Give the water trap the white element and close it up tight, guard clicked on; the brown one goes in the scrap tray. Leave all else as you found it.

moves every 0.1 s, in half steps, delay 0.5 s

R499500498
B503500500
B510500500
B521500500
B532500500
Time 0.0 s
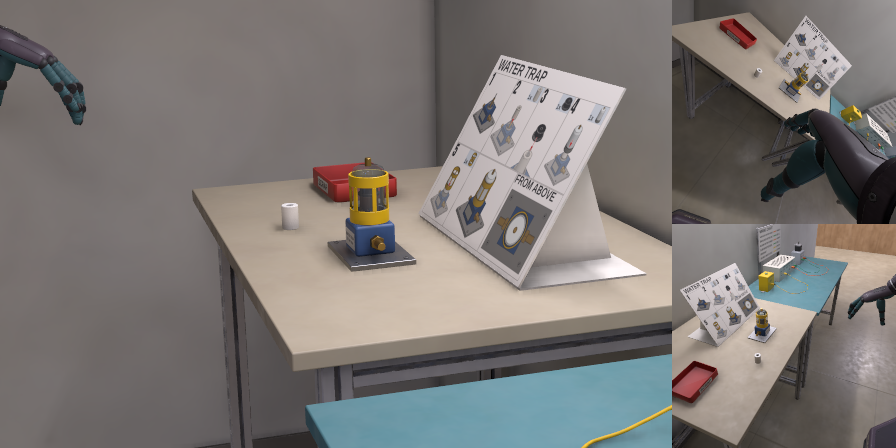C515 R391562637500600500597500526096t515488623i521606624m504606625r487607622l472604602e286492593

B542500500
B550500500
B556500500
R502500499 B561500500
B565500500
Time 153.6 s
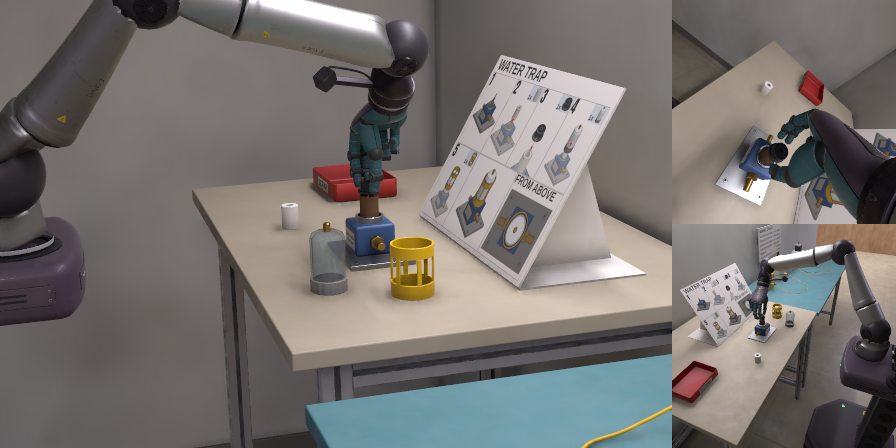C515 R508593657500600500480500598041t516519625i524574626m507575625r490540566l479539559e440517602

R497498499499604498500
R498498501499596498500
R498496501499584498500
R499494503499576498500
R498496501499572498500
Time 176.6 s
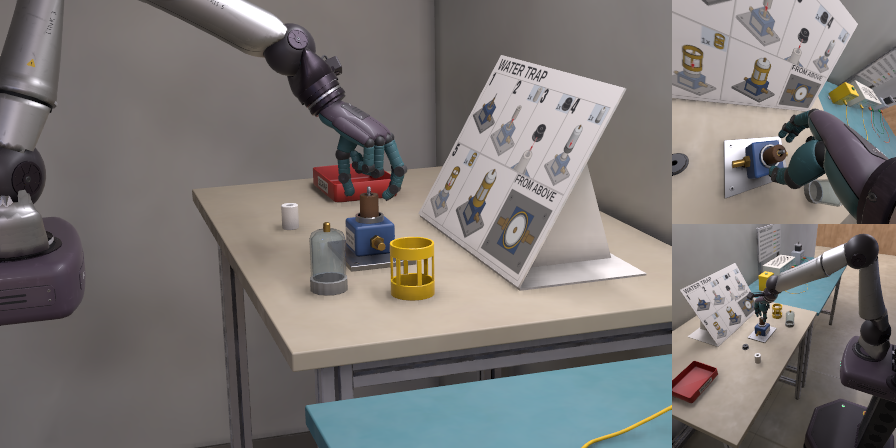C515 R508597657500600500593500463047t515516624i523578626m506578625r490540566l478539560e405500654

Rt500505500i501494500m500495500
hold
Rt500505500i500494500m500495500
Rt500505500i500493500m500495500
Rt500504500i500494500m500495500
Rt500504500i500493500m500495500
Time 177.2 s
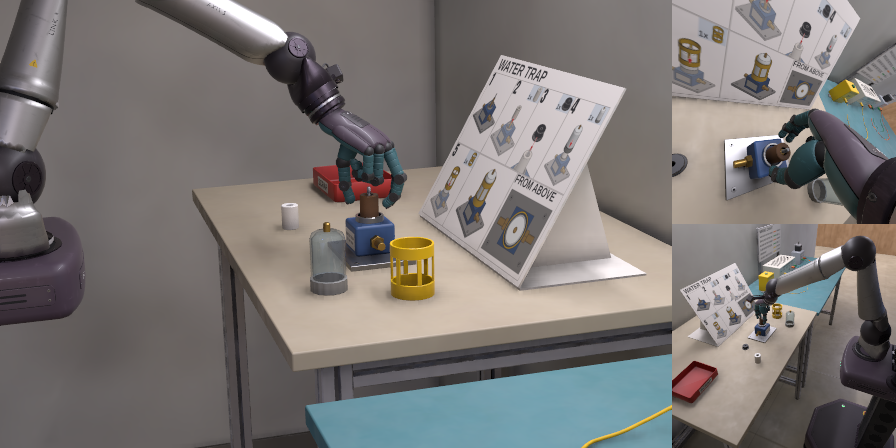C515 R508599657500600500592500462047t515516624i523578626m506578625r490540566l478539560e406501656

Rt500505500i500493500m500495500
Rt500505500i500493500m500495500
Rt500505500i500493500m500495500
Rt500500499i500498499m500495500
Rt501506498i499495498m500498499
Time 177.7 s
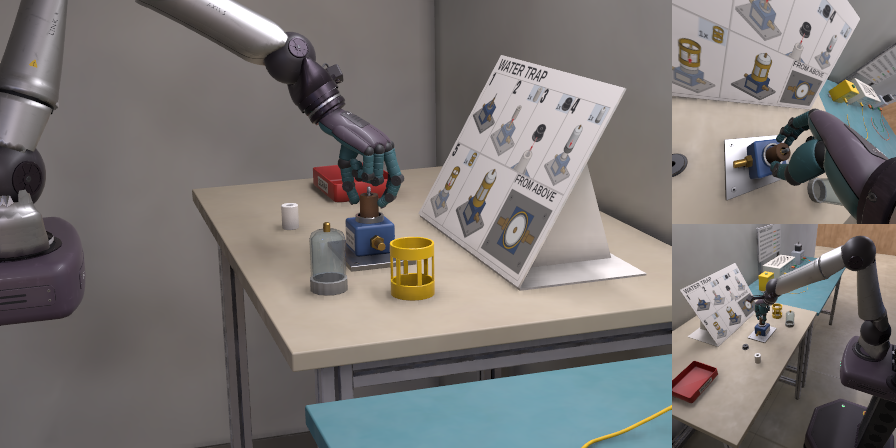C515 R508599657500600500593500462030t515523625i524567626m506569625r490540566l478539560e406501656

R497500499t501514496i498492497m500495497r500500498l501500498
Rt502520495i498489497m500493497r500500497
Rt502516496i498491497m500494497l501501497
Rr500500497l501501497
Rr500500497
Rl500500498
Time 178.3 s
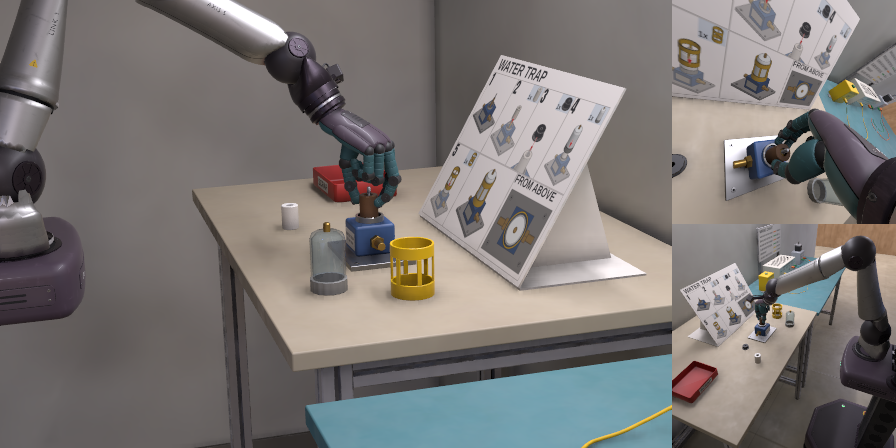C515 R509599657500600500592500462022t515526624i524562626m506564626r490540566l478539560e406501656

Rt502514496r500500497l500500498
hold
Rr500501497l500501498
hold
R499494498r500501498l500501498
R499490498
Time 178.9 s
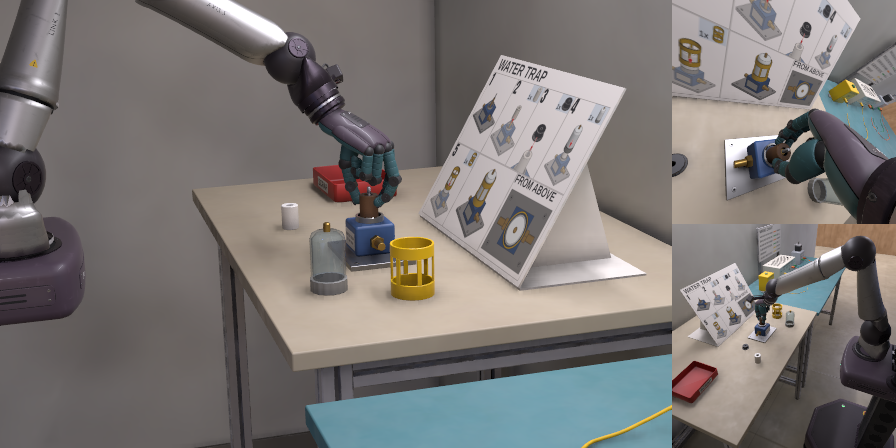C515 R508599657500600500593500462020t514528624i524561626m506564625r490540561l479540555e406501656

R499486498
R499484498m500494498r500501499l500501499
R499482498
R499482496
R499480496t503514496r499501499
R499478496
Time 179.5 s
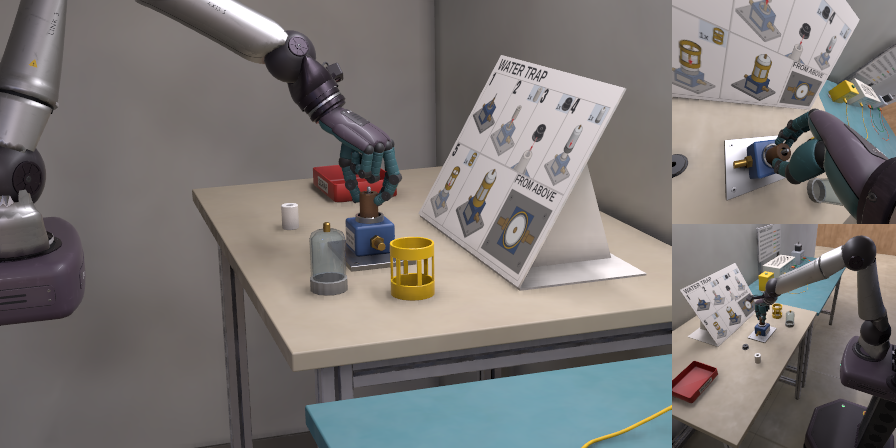C515 R509598657500600500593500462020t514528624i524561626m506564625r490541557l478541552e406501656

R499478498
R497478499
R497478499
R497478497
R499480496
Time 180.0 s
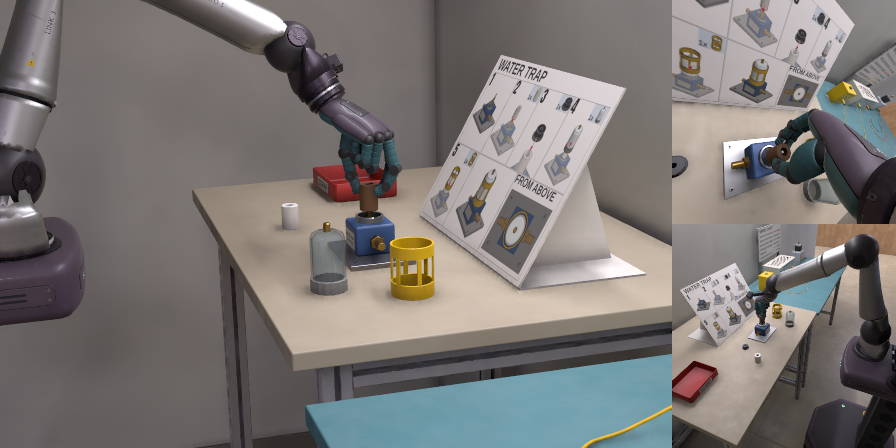C515 R509594657500600500593500462020t515528624i524561626m506564625r490542556l478542551e405500654

R499480498
R499480498
R497480499
R497480499
R499484498
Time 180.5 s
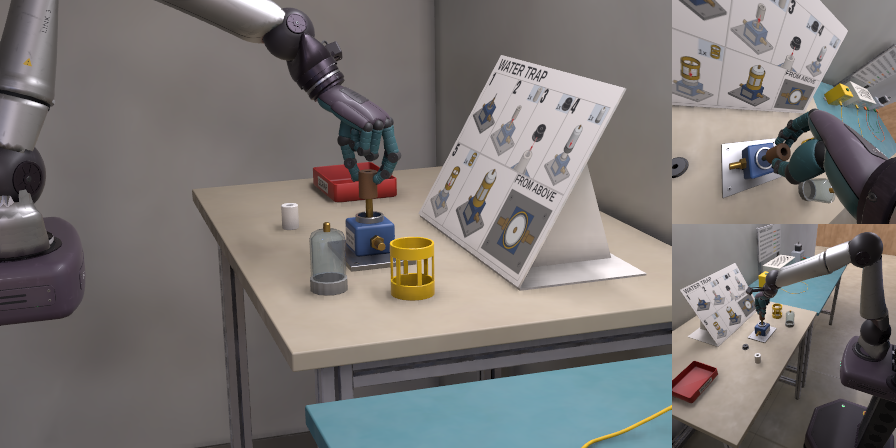C515 R508590657500600500593500462020t515528624i524561626m506564625r490542556l478542551e403499652

R499486498
R499490496
R499492496
hold
hold
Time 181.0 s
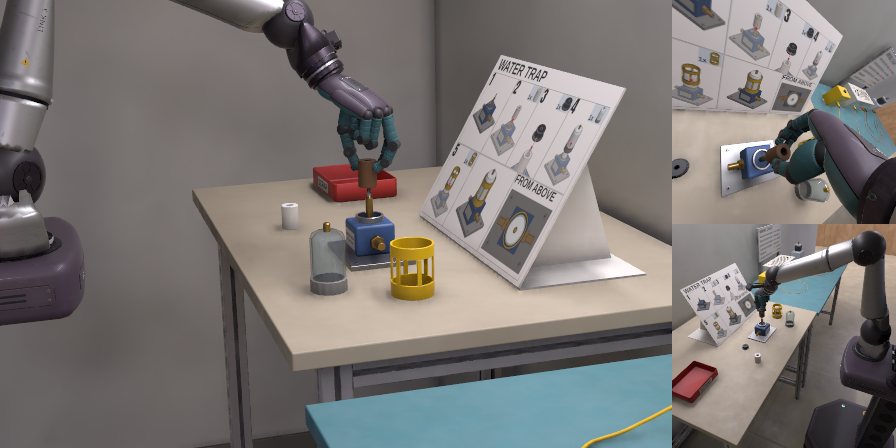C515 R508586657500600500593500462020t515528624i524561626m506564625r490542556l478542551e402498651

R499498498
hold
R498498501
R498496511500498500500
R497494525500496500500
R495492538500494500500
R494492545500494500500
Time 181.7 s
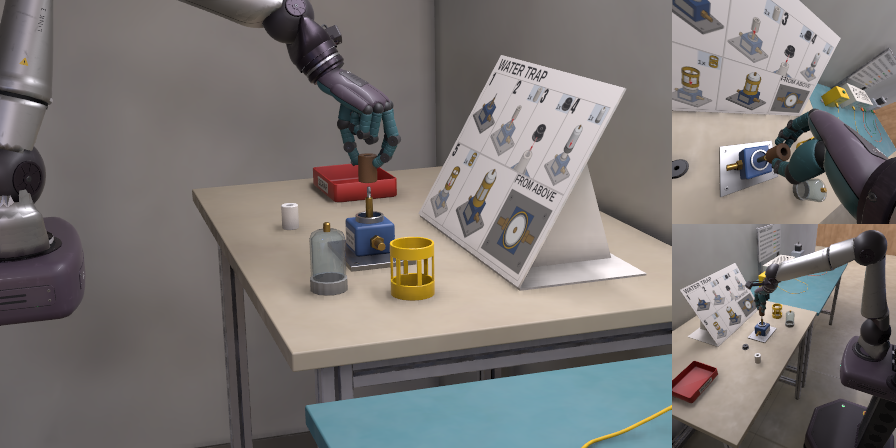C515 R508584657500600500592500462020t515528624i524561626m506564625r490542556l478542551e401498650

R492492552500492500500
R492494559500492500500
R493496560500490500500
R492498563500490500500
R494500569502488499500
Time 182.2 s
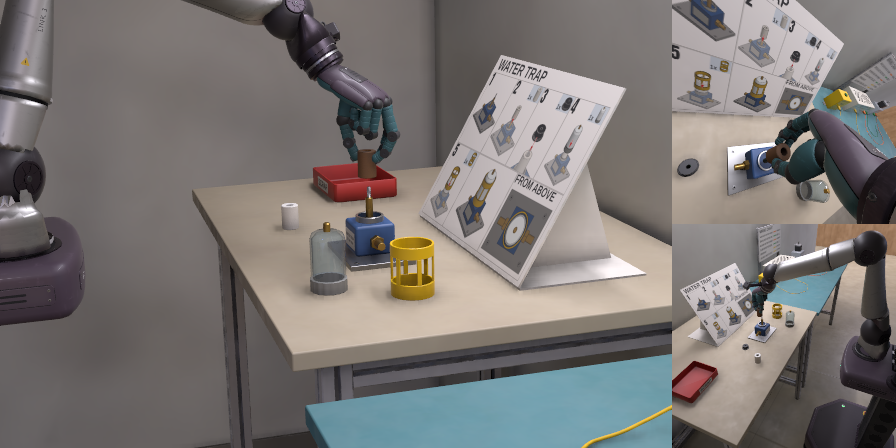C515 R508583662500600500593500464020t515528624i524561626m506564625r490542556l478542551e401498651

R493502573502486499500
R494504575502484499500
R495504577500484500500
R494504579500484500500
R492506582500484500500
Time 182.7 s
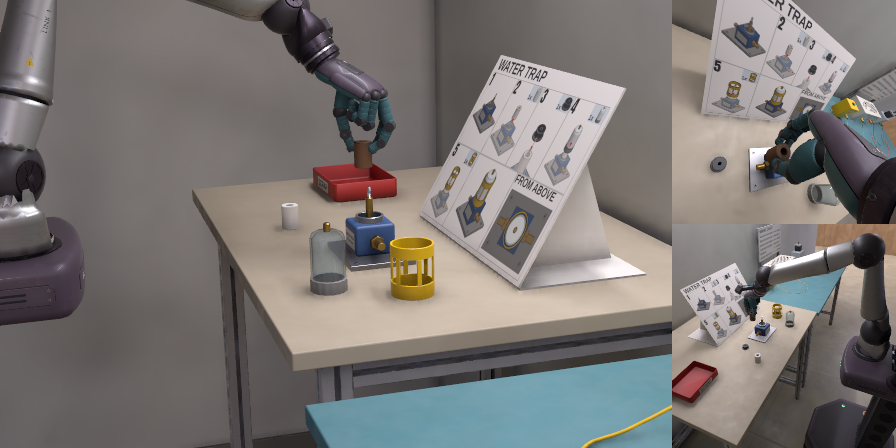C515 R507582676500600499596500471020t515528624i524561626m506564625r490542556l478542551e401499654

R491506585502484499500t501514497r500501500
R493506588502482499500
R493508590502482499500
R493508590500482500500
R493510590500482500500
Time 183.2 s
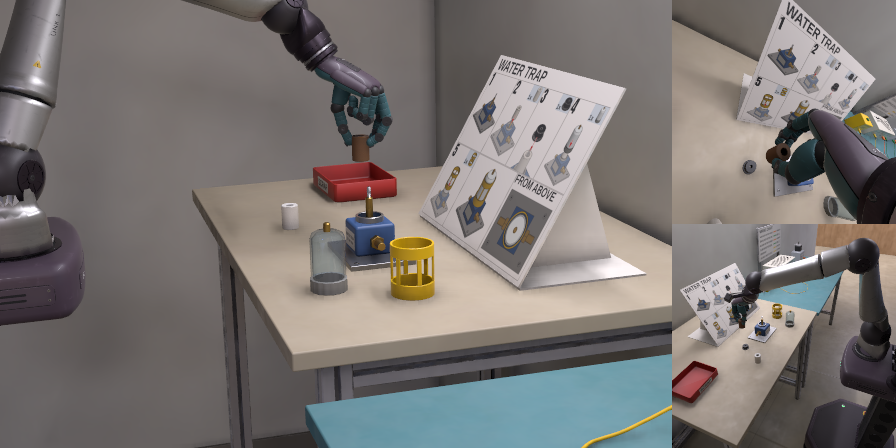C515 R506584694500600500599500483020t515528624i524561626m506564625r490542556l478542551e403502660

R493510590500482500500
R493510590502482499500
R495508589502484499500
R495506588502482499500
R494506586500482500500
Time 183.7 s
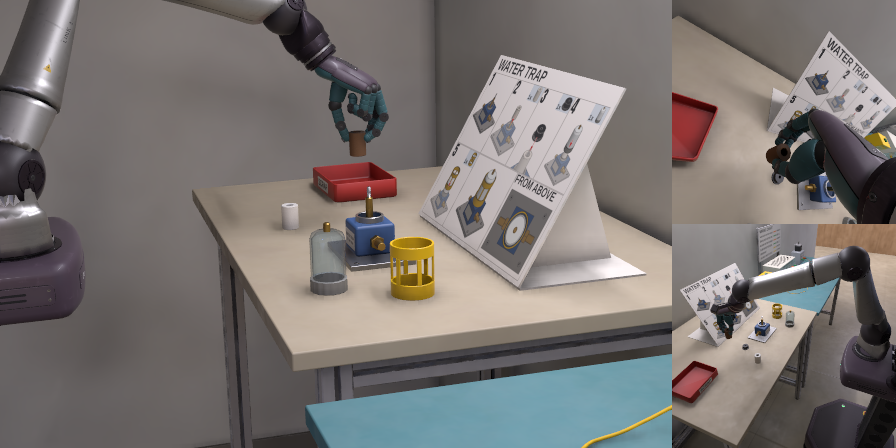C515 R505586715500600500600500496020t514527624i524561626m506564625r490543556l478542551e406506666

R491506583500484500500
R490506581502484499500
R491510578503486501500
R495518570503486501500t503515496
R497532559500488500500
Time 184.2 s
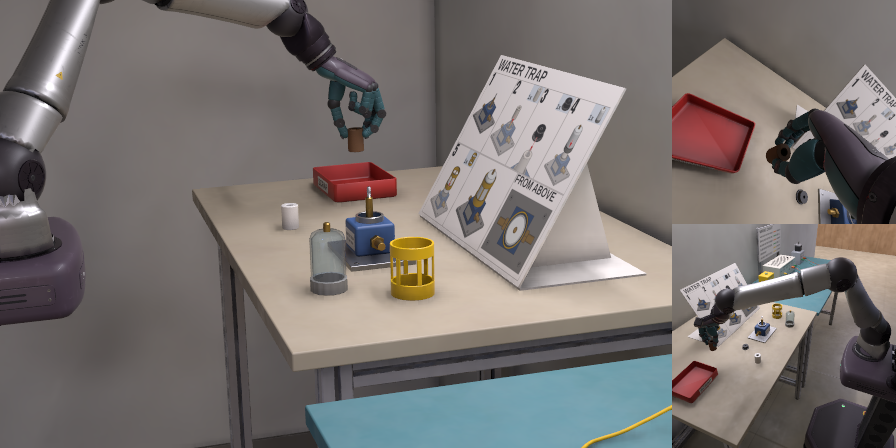C515 R505588736500600500599500510020t514527624i524561626m506564625r490543556l478542551e410513674

R497542544500490500500
R495550527
R498552511502496499500
R498552501
R499550496
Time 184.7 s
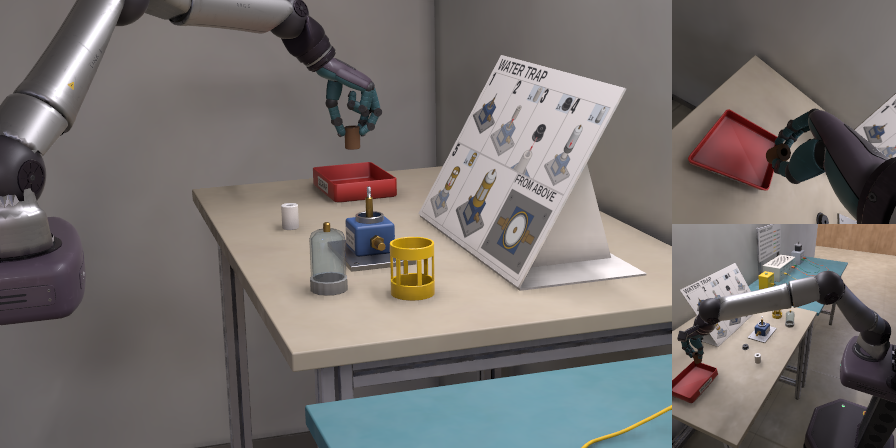C515 R503591754500600500598500522020t514527624i524561626m506564625r490543556l478542551e415522682

R499546498
R499542498
R499526498
hold
R497500497
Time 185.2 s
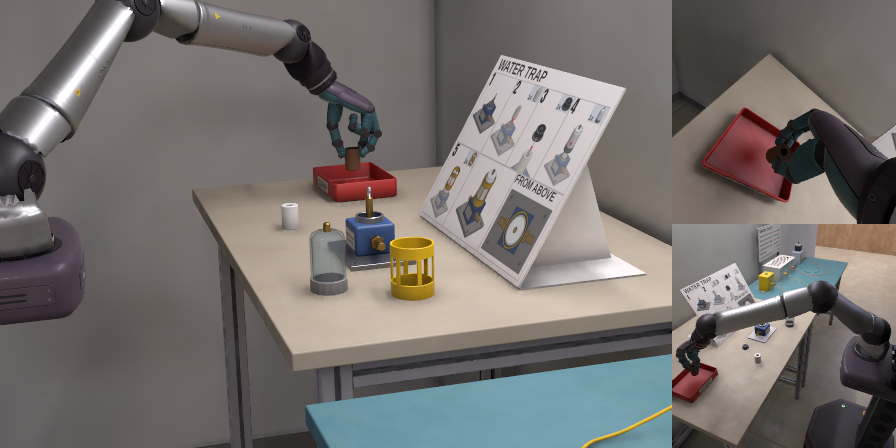C515 R503603759500600500597500526020t515527624i524561626m506564625r490543556l478542551e417529686

hold
hold
R499500498
R499502498
R500504500
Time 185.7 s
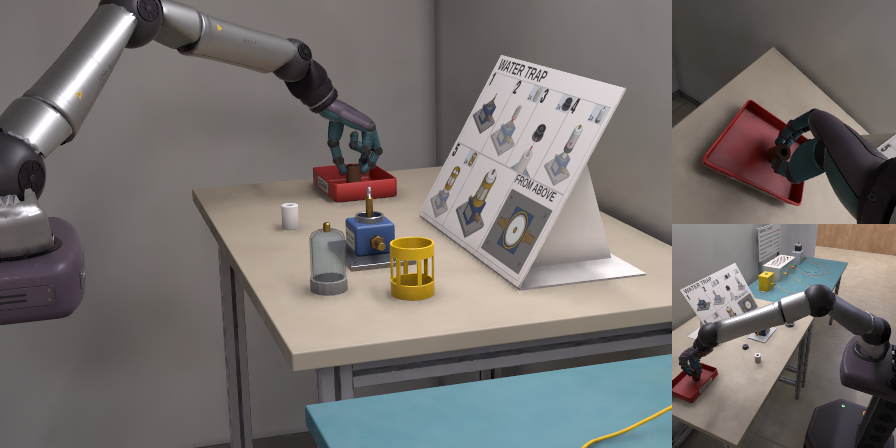C515 R503610759500600500597500526020t515527624i524561626m506564625r490543556l478542551e418531688

R499506498
R499506498
R499504498
R499502498
hold
hold
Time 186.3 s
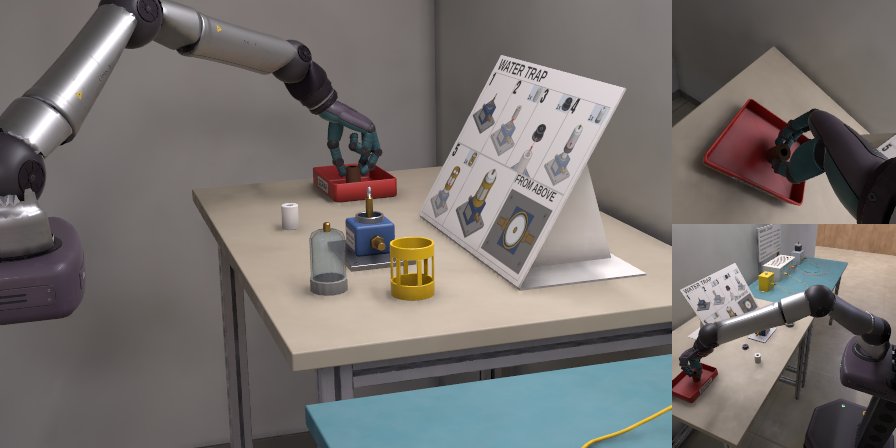C515 R503611759500600500597500526020t515527624i524561626m506564625r490543556l478542551e418532688

hold
Rt501508498i499496499m500497499
Rt500499500i500499500m500499500
Rt500498500i500502500m500502500
Rt500496500i500504500m500504500
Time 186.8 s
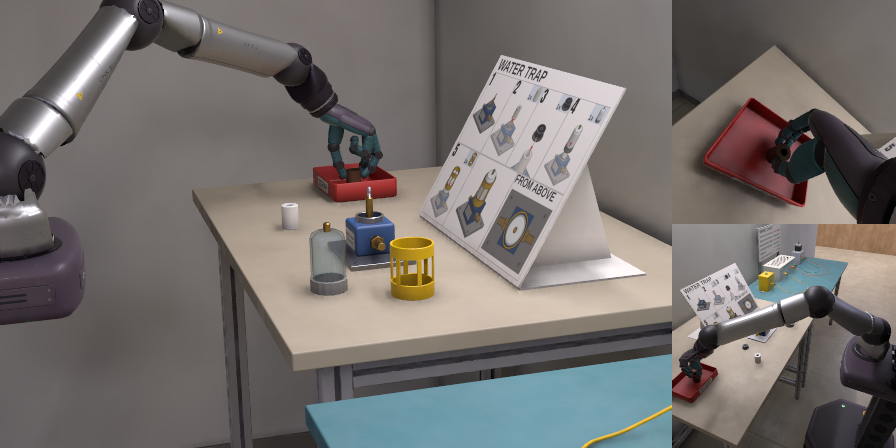C515 R503612759500600500597500526020t515527624i524561626m506564625r490543556l478542551e418532689

Rt500491500i500514500m500511500r500499502l500499501
Rt501488500i500516499m500513500r500500504l501498505
Rt501493500i500512499m500509500r500499504l500499503
Ri500504500l501498506
Rt500501500r500497504
Rr500498504
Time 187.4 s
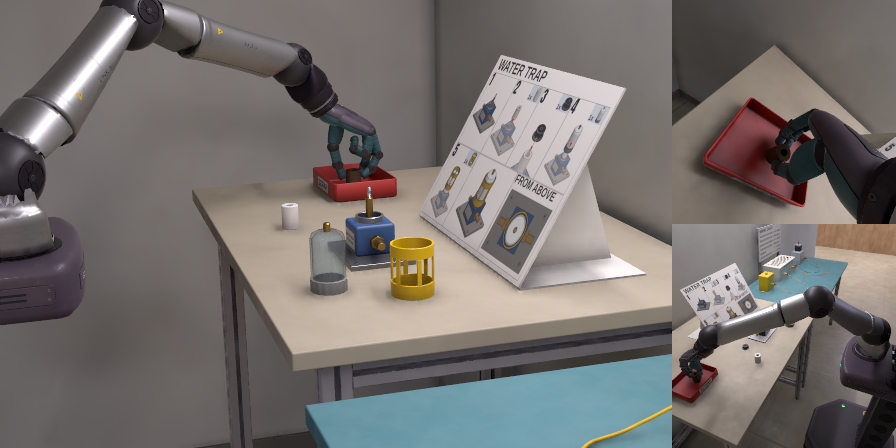C515 R503612759500600500597500526025t514525624i524563626m506566625r490543556l478542551e418532688

Rr500499504l500500502
Rr500500502
Rr500500502
hold
hold
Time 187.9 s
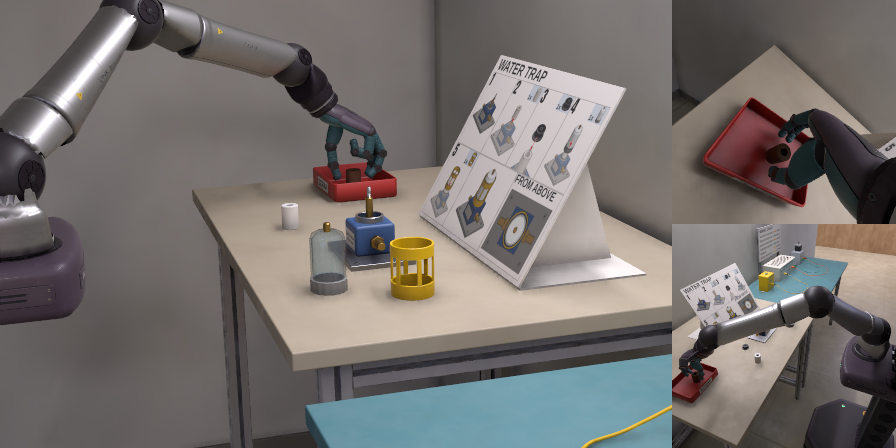C515 R503612759500600500597500526047t515516624i524578626m506578625r490541561l479539557e418532689

R499484496500502500500
R499472496500504500500
R499460496
R497456497500504500500
R495452493500506500500
R492452486500508500500
R487458471500512500500
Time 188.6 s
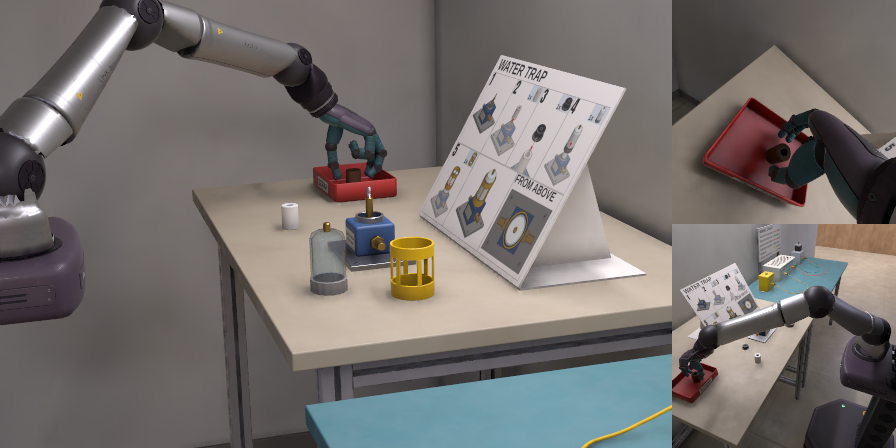C515 R503612759500600500597500525046t515516625i524577626m506578625r490540566l478539559e418532688

R484464457500514500500
R480478448500516500500
R476488443500516500500
R473496440500518500500
R471496434500518500500
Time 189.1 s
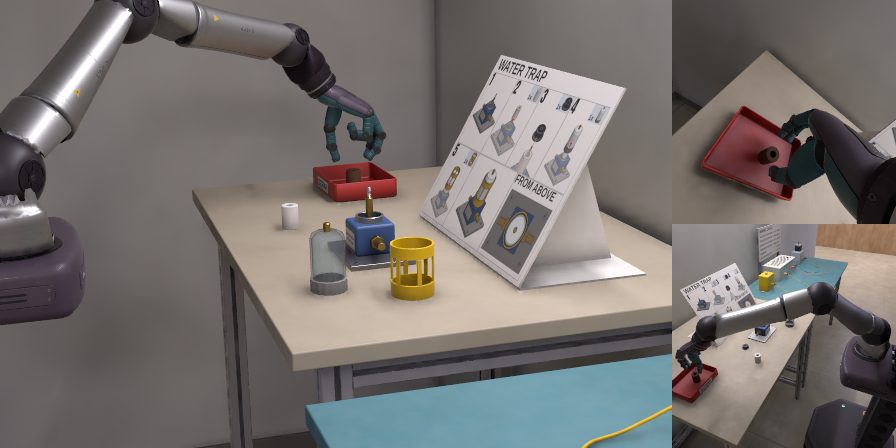C515 R503602758500600500598500521046t515516625i524577626m506578625r490540566l478539559e416529687

R469498430500518500500
R468498427500518500500
R467502425498518501500
R467502425498520501500
R468500427498520501500
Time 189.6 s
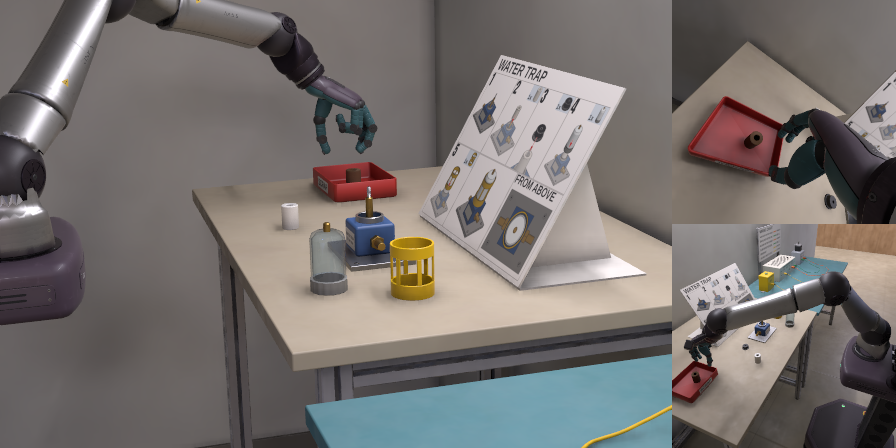C515 R498598748500600500600500510046t515516625i524577626m506578625r490540566l478539559e409520683

R469498428500520500500
R468496427500518500500
R468496427500518500500
R468496427498518501500
R469498430498518501500
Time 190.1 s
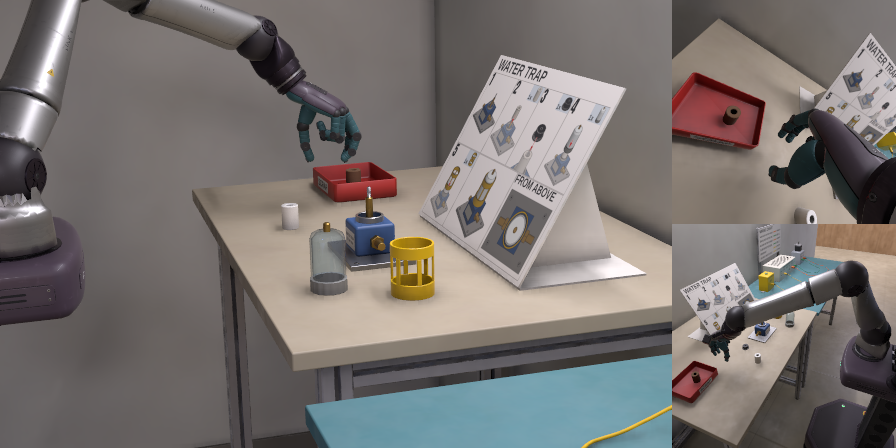C515 R491598732500600500600500495046t515516625i524577626m506578625r490540566l478539559e400512678

R470498432498518501500
R472502436500518500500
R474510442500516500500
R477522451500516500500
R484536463500512500500
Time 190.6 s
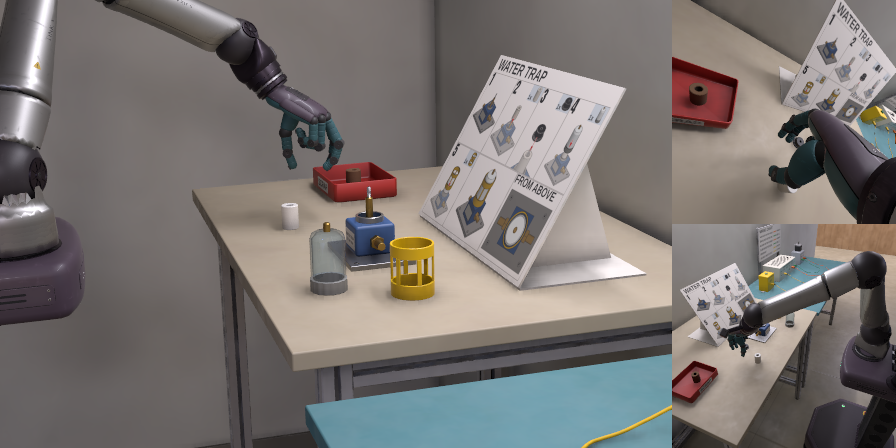C515 R484598716500600500598500480046t515516625i524577626m506578625r490540566l478539559e392506671

R491544476500510500500
R495546487
R498542494500504500500
R499540496
R499534498500502500500
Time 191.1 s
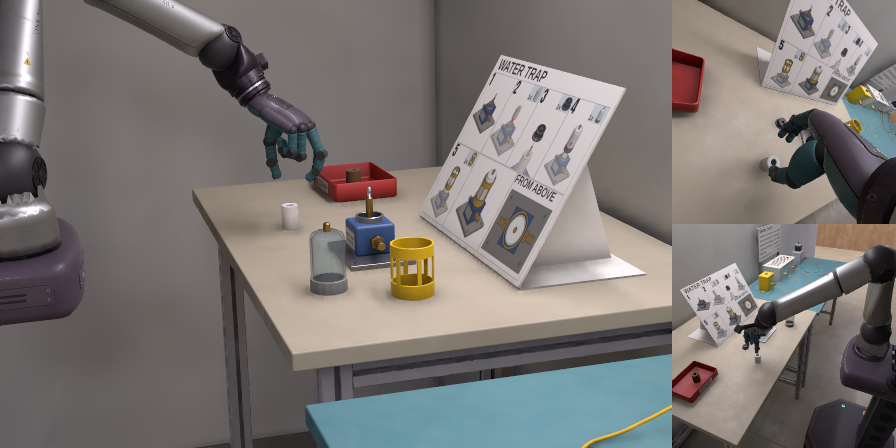C515 R478599702500600500595500468046t515516625i524577626m506578625r490540566l478539559e387503666

R499522498
hold
hold
hold
R496500500t500505500i500493500m500495500
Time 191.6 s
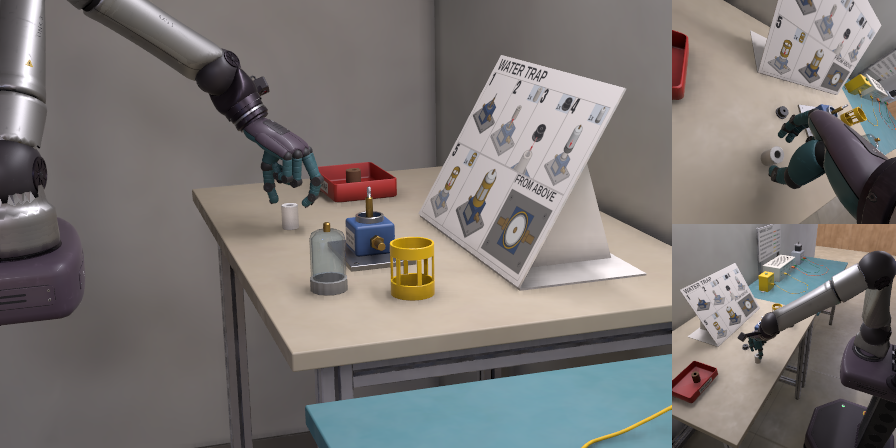C515 R477609700500600500593500463046t515516625i524577626m506578625r490540566l478539559e387506672

R494502502
R494502502t500505500i500493500m500495500
Rt500505500i500493500m500495500
Rt500504500i500493500m500495500
Rt500504500i500493499m500495500
Rt500505500i500493499m500495500
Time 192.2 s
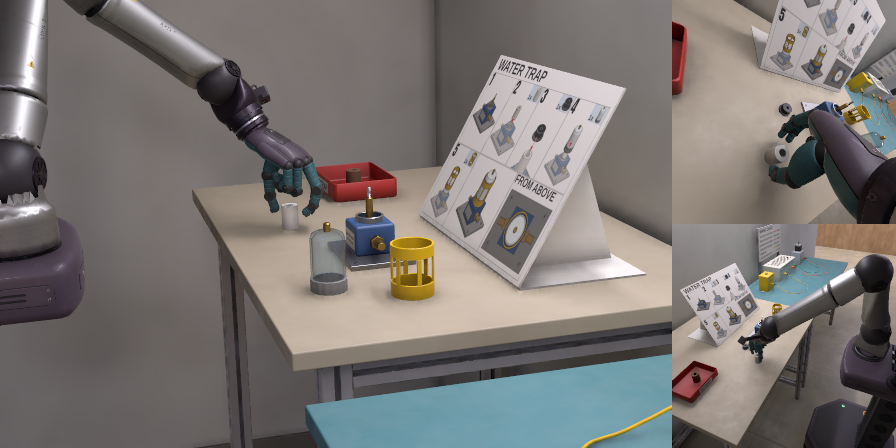C515 R477612700500600500593500462045t515517625i524576626m506577625r490540566l478539559e388507674

Rt500505500i500494500m500495500
Rt500505500m500495500
Rt500500499i499501500m500498500
Rt500509497i499496498m500497498r500500499
Rt501517495i498493497m500494497r500500497l501500498
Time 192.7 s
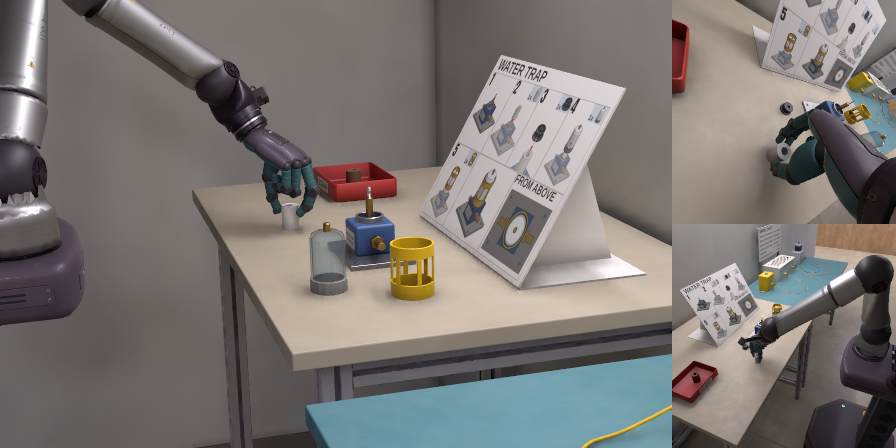C515 R476613700500600500593500462027t515524625i524564626m506568625r490540566l478539559e387507674

Rt502520495i498491497m500493497
Rt502515497i499493498m500494498r500500497l501501497
Rm499493498r500500497
Ri499492497m499492497l501501498
Rt501514496r500500497l500500498
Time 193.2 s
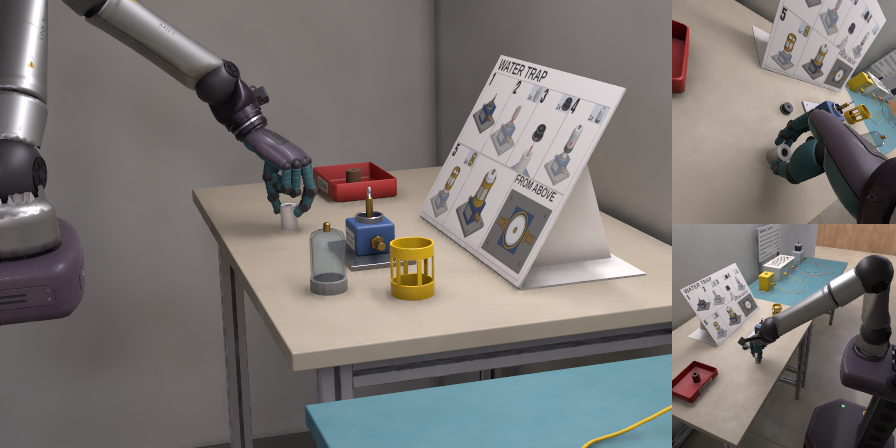C515 R476613700500600500593500462022t515526624i524561626m506565625r490540566l478539559e387507674

Rt501515496l500500498
Rr500501497l500500498
Rt502516495r500501497l500501498
Rl500501498
R499496498t502517495i498492498m500492497r500501498l500501498
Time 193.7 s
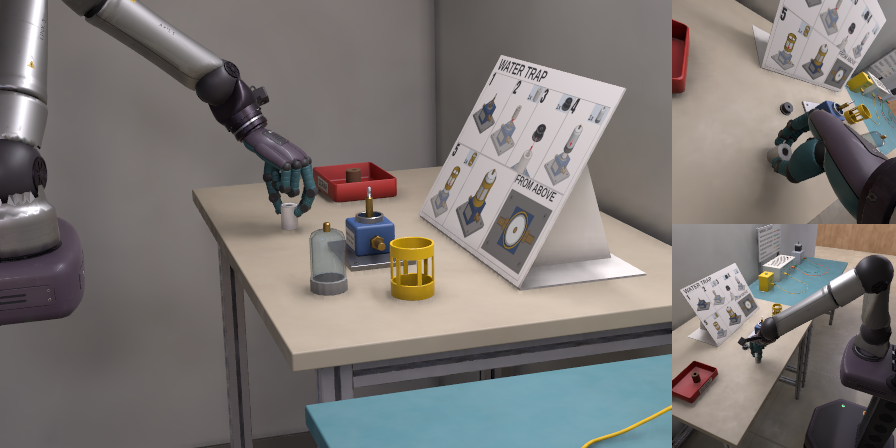C515 R476613700500600500593500462019t515528624i524560625m506565625r490540561l479540556e387507674

R497486499
R497474499t502517495m500491497r500501499
R499464498t502518495i498491497r499502499
R501458497m500491496
R500452496t502518494
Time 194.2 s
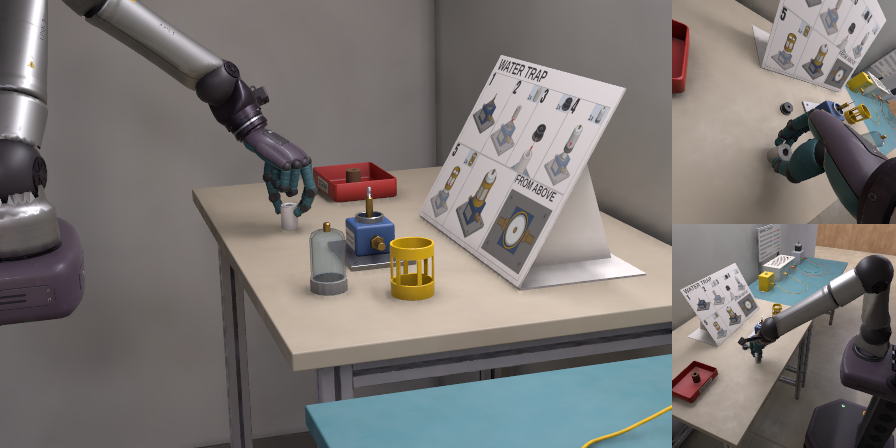C515 R476613700500600500593500462019t515528624i524560625m506565625r490541557l478541552e387507674

R502450493t502519494i498490496m500490496
R505446490
R510446486
R514444480
R517444472
